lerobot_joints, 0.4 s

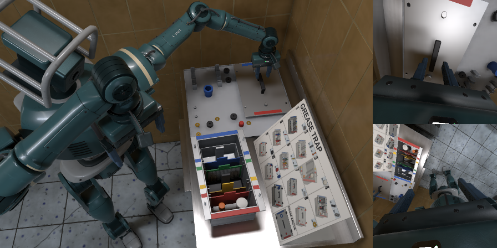R joints 133 3 -79 67 -52 115 -103, 351 28 562, 0 0 -100, 0 -100 0, 110. L joints 64 102 -96 62 111 -65 -83, 195 741 107, 0 0 -100, -63 -78 0, 36. Torso joints 493. Base. Camera 703 -107 1144, -45 34 -83, 69 72 -7
{"right_j1.pos": 132.7, "right_j2.pos": 3.4, "right_j3.pos": -79.1, "right_j4.pos": 67.5, "right_j5.pos": -52.1, "right_j6.pos": 115.0, "right_j7.pos": -102.9, "right_grip.pos": 100, "left_j1.pos": 64.1, "left_j2.pos": 101.6, "left_j3.pos": -96.3, "left_j4.pos": 62.4, "left_j5.pos": 111.1, "left_j6.pos": -65.0, "left_j7.pos": -83.0, "left_grip.pos": 33, "t1.pos": 493.4, "forward.pos": 0.0, "left.pos": 0.0, "turn_left.pos": 0.0}

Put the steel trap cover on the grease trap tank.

{"right_j1.pos": 132.7, "right_j2.pos": 3.4, "right_j3.pos": -79.2, "right_j4.pos": 67.4, "right_j5.pos": -52.1, "right_j6.pos": 115.0, "right_j7.pos": -103.0, "right_grip.pos": 100, "left_j1.pos": 64.0, "left_j2.pos": 101.3, "left_j3.pos": -97.0, "left_j4.pos": 61.9, "left_j5.pos": 111.6, "left_j6.pos": -64.4, "left_j7.pos": -83.8, "left_grip.pos": 33, "t1.pos": 493.3, "forward.pos": 0.1, "left.pos": -0.1, "turn_left.pos": 0.0}
